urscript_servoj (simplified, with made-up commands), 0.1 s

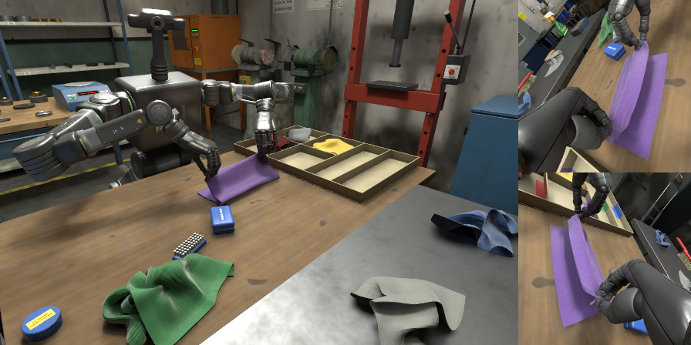R joints 87 51 -67 125 74 -68 25, 457 -96 888, 4 5 -100, 67 74 7, 1, tips 16 41 123, 22 57 126, 4 57 126, -13 49 121, -28 51 109. L joints 94 57 -74 123 79 -62 21, 467 127 894, 4 -5 -100, -68 73 -7, 0, tips 16 -45 122, 17 -60 127, 3 -53 125, -12 -49 122, -28 -51 109. Torso joints 170. Base. Camera 1167 -585 1272, -64 64 -42, 71 70 -2
right: servoj([1.5196, 0.8875, -1.1634, 2.1740, 1.2844, -1.1822, 0.4374])
right: rq_move(253)
right: set_thumb([0.016, 0.041, 0.123])
right: set_index([0.022, 0.057, 0.126])
right: set_middle([0.004, 0.057, 0.126])
right: set_ring([-0.013, 0.049, 0.121])
right: set_little([-0.028, 0.051, 0.109])
left: servoj([1.6469, 0.9883, -1.2931, 2.1424, 1.3855, -1.0852, 0.3611])
left: rq_move(255)
left: set_thumb([0.016, -0.045, 0.122])
left: set_index([0.017, -0.060, 0.127])
left: set_middle([0.003, -0.053, 0.125])
left: set_ring([-0.012, -0.049, 0.122])
left: set_little([-0.028, -0.051, 0.109])
set_torso([0.170])
set_base([0.000, 0.000, 0.0000])

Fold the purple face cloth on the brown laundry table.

right: servoj([1.4970, 0.8985, -1.1765, 2.2160, 1.2466, -1.1858, 0.4770])
right: rq_move(255)
right: set_thumb([0.017, 0.055, 0.117])
right: set_index([0.021, 0.045, 0.121])
right: set_middle([0.004, 0.050, 0.123])
right: set_ring([-0.013, 0.050, 0.121])
right: set_little([-0.028, 0.052, 0.109])
left: servoj([1.6241, 1.0066, -1.3045, 2.1904, 1.3406, -1.0805, 0.4029])
left: set_thumb([0.019, -0.070, 0.110])
left: set_index([0.019, -0.038, 0.118])
left: set_middle([0.004, -0.046, 0.121])
set_base([0.000, 0.000, 0.0001])
